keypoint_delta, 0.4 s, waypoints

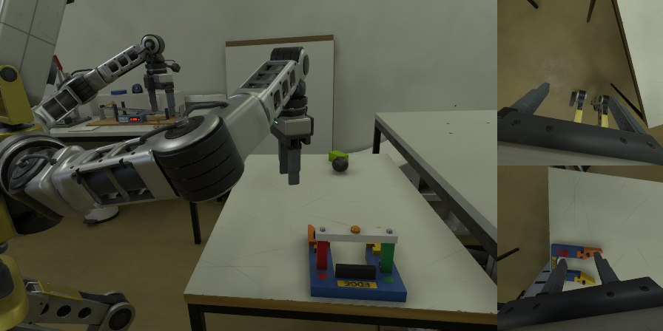R 68 239 594, -1 100 0, -19 0 98, 50. L -302 178 1076, 0 100 0, 68 0 -73, 110. Base. Camera 1169, -2 35 94, 100 6 0

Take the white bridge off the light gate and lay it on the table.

R618565430477500501524500502 L500500500 B500500500
